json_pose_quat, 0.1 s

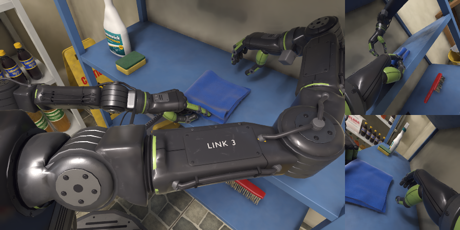R 419 -568 526, 24 24 -94, 71 62 34, 35, tips 15 22 125, 21 72 126, 4 72 125, -13 72 121, -28 74 109. L 296 -392 433, 5 -49 -87, -11 86 -49, 0, tips 32 -78 94, 28 -110 122, 5 -40 64, -10 -38 58, -22 -37 55. Camera -131 -346 938, 67 0 -74, -6 -100 -5
{"right": {"position": [0.419, -0.568, 0.526], "rotation": [0.062, 0.406, 0.897, 0.161], "gripper": 0.035, "thumb": [0.015, 0.022, 0.125], "index": [0.021, 0.072, 0.126], "middle": [0.004, 0.072, 0.125], "ring": [-0.013, 0.072, 0.121], "little": [-0.028, 0.074, 0.109]}, "left": {"position": [0.296, -0.392, 0.433], "rotation": [0.013, -0.059, 0.965, -0.254], "gripper": 0.000, "thumb": [0.032, -0.078, 0.094], "index": [0.028, -0.110, 0.122], "middle": [0.005, -0.040, 0.064], "ring": [-0.010, -0.038, 0.058], "little": [-0.022, -0.037, 0.055]}}

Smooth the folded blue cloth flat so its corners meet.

{"right": {"position": [0.391, -0.556, 0.517], "rotation": [0.075, 0.400, 0.895, 0.186], "middle": [0.004, 0.071, 0.125]}, "left": {"position": [0.296, -0.393, 0.430], "rotation": [0.014, -0.059, 0.966, -0.250], "thumb": [0.033, -0.077, 0.096], "index": [0.028, -0.107, 0.123], "middle": [0.005, -0.040, 0.065], "ring": [-0.010, -0.037, 0.058]}}
